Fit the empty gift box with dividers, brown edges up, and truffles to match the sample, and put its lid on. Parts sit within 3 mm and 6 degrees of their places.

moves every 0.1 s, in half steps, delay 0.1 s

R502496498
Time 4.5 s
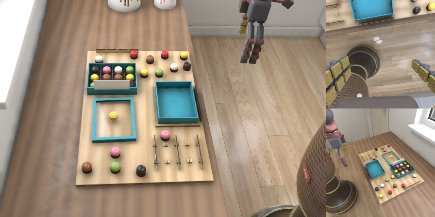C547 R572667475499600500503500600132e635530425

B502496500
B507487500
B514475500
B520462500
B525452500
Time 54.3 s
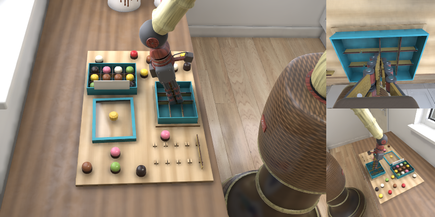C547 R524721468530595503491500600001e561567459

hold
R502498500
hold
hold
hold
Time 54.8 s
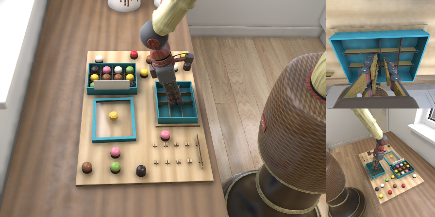C547 R524721468530595503491500600008e561567459

hold
hold
R498486500
R494472499500498500505
R490456495500496502500
R493450487498490502500
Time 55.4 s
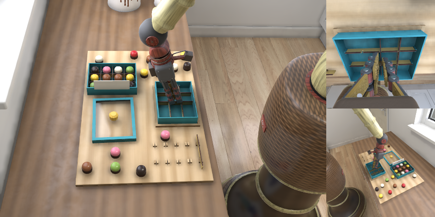C547 R523717468530595503490500599008e563565458

R500456478498480504500
R509470467498472504500
R516484459497466506500
R518492457497464506500
R520496458498462504500
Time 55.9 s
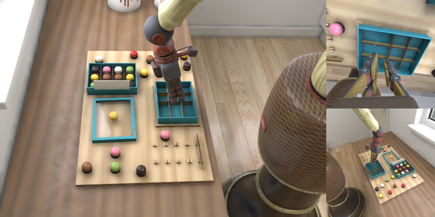C547 R525710458524597508463501593013e569557451

R520498458498462504500
R520498458498460504500
R518496457498462504500
R520496458498462504500
R520496458498462504500
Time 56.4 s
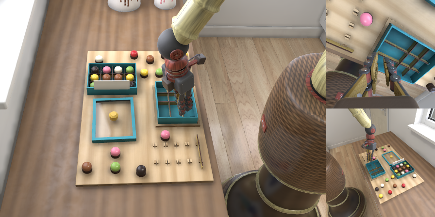C547 R530710447516598514433500574013e574554443

R520498458500460502500
R518496457500462502500
R520498458502462502500
R520498460502462502500
R520498458502462500500
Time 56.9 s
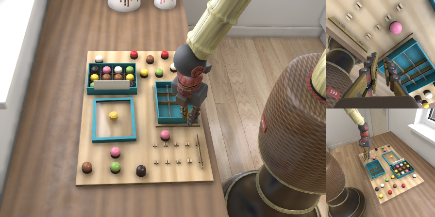C547 R535711437509598520414498550013e579552434

R518496457502462498500
R520498458504462498500
R518500459504462498500
R518504459504462498500
R520510460504462498500
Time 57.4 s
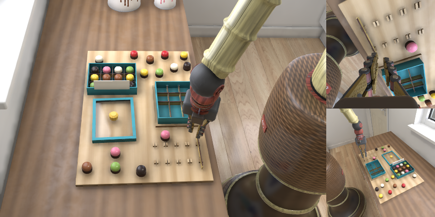C547 R539711425502597526402497519013e583551425

R520516460504462498500
R517516463504466498500
R515514473504474498500
R510508483502484498500
R505502492
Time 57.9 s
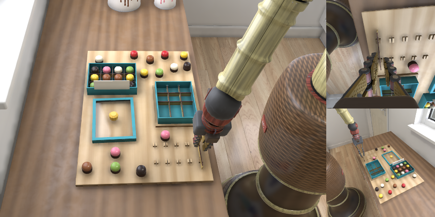C547 R543715416496595530400499492013e585554417

R502498498500498500500
hold
hold
R502502504
R501510506
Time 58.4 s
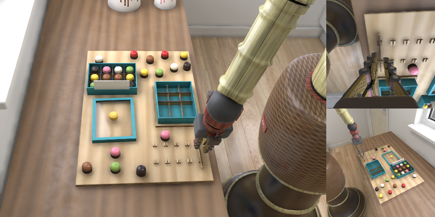C547 R543716417496595530400499491013e585555417

R501520508
R501526510
R503524510
R503516508
R502506504
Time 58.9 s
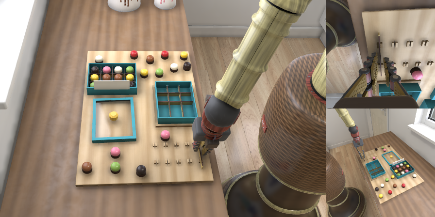C547 R543722418497595530400499491013e581559416

hold
hold
R502496502500500500487
hold
hold
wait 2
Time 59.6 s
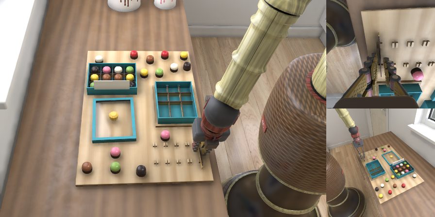C547 R543722418497595531400499491008e581559416

hold
hold
hold
R502490498
R502480496
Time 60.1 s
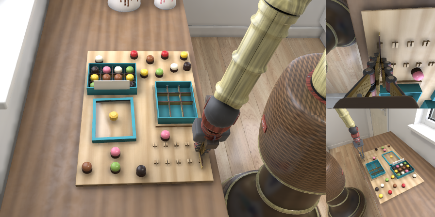C547 R543722418497595531400499491001e581559416

R500468498498506502500
R498462504496512502500
R492464517496522500500
R489470529494532499500
R487476535494538499500
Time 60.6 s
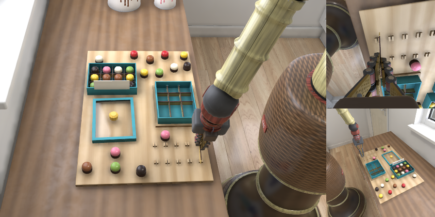C547 R541714421501596527400499509001e583553421

R489478535496538502500
R489480535496538502500
R489482535496538500500
R487486537496540498500
R487492537498540498500
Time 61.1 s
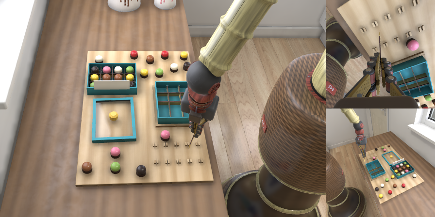C547 R538710429509597522408500539001e580551429

R487494537498540498500
R489496537500538498500
R487494537500538498500
R489494535500538498500
R489494537502538498500
